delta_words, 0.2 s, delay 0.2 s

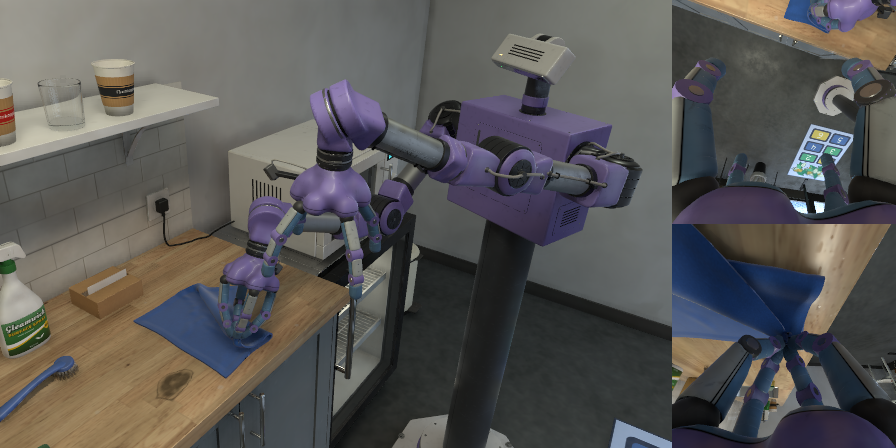R -192 800 1015, -23 90 -36, 31 -29 -91, 0, tips 0 -11 180, 16 5 179, 2 6 181, -10 0 181. L 3 497 851, -5 100 4, -49 -6 87, 195, tips 0 110 179, 110 0 179, 0 -110 179, -110 0 179. Camera 1772, 2 45 89, 100 -5 0

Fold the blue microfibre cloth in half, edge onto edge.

R left 7 down 18 near 25 tipaway 0t500518489i477495486m498474483r527500482 L right 0
